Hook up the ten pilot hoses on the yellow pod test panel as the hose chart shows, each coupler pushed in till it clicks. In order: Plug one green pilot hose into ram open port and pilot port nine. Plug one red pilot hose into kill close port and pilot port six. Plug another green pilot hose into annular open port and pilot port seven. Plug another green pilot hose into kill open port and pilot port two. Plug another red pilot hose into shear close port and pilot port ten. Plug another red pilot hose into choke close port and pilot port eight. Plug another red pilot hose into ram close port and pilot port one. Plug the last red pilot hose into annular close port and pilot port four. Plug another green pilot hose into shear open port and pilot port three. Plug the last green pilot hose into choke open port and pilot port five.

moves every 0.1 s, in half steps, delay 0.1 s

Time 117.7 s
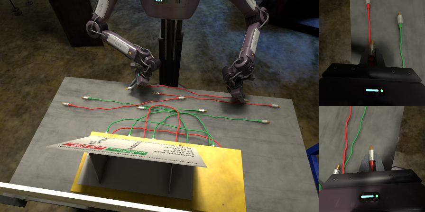C557 R454725428437577487479499598016e413661481 L611726407554583484471501404017e620650482

R499452454498468499500 L435450461504536498500e460538503
R500454452499470502500 L432452461504536498500e455540507
R500456452499470502500 L431454463504536498500e457536496
R500458452500468500500 L433456460503536495500e456534484
R498464451500470500500 L433460460503536495500e460528474
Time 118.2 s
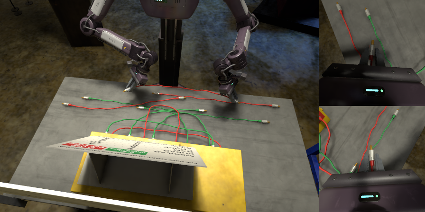C557 R454712415444576468451500587016e407656478 L593712396547583469440504420017e610660482

R497468448498470499500 L433464457505536496500e464522467
R498472444498468499500 L435470454506534494500e468516458
R498478444500470500500 L436476455504536493500e477508450
R498484444500470500500 L440482452502536494500e493496444
R498488444498468499500 L444488450504536493500e502488437
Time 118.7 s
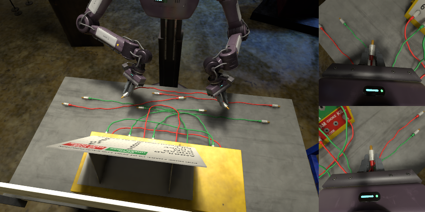C557 R453704400455577454428500569016e404654478 L575703383539582458417511445017e600666472

R496494443498468499500 L443494447504536493500e505478429
R497498441500470500500 L441496448502536494500
R500500441500470500500 L439498447502536494500
R498498437500470500500 L437498443502534494500
R498498430498470499500 L432498435502534494500
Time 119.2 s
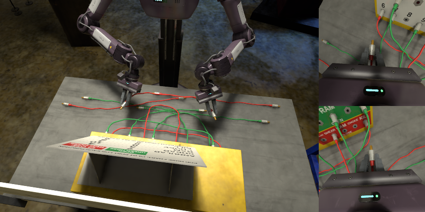C557 R452703383471577443411500545016e405654478 L559702368529581449405519477017e602659453

R496498424498470499500 L433498426500536496500
R494498420500470500500e520502468 L439498421500536496500
R495500423500470500500e521500464 L448500422499534497500
R494510435498480499500 L462508433500524500500
R493520448498492499500 L477520450499510502500
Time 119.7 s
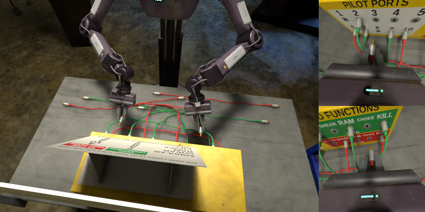C557 R451703359490577437401500516016e410654469 L541703345515580442404525511017e597644430

R497530465 L490530467
R496536476 L497538482
R498542485 L504542490
R499544490 L505542492
R498542492 L509542494
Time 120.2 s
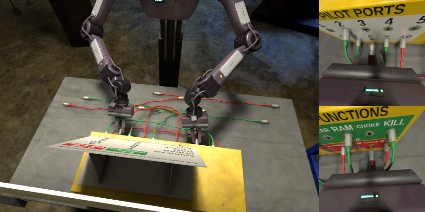C557 R450712351491577436401500514016e413654464 L539712338513580442404525513017e594643427

R499540494 L509542496
R498534499 L510534499
R499524502 L509522501
R501512503 L507512504
hold
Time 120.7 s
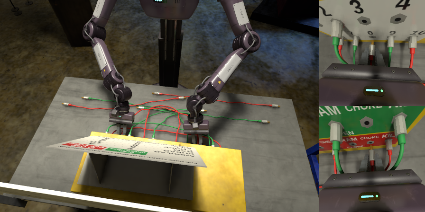C557 R449722349491577436401500514016e416654462 L542721336513580441404525513017e593644427

hold
hold
hold
hold
hold
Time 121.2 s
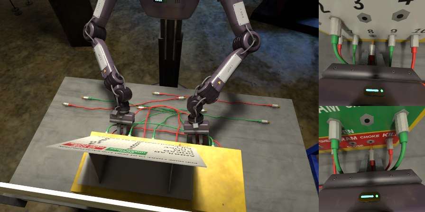C557 R449723349491577436401500514016e416654462 L542722336513580442404525513017e593644427

hold
hold
hold
hold
R498498492 L499498490
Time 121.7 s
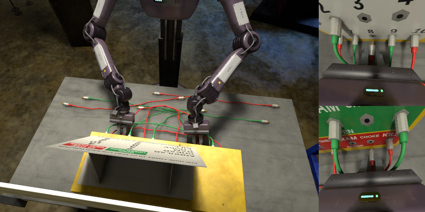C557 R449723349491577436401500514016e416654462 L542722336513580442404525513017e593644427

R496498481 L498498480498502499500
R496496476 L498498477
R498496480 L497498479
R498498489
L497498493499500502500
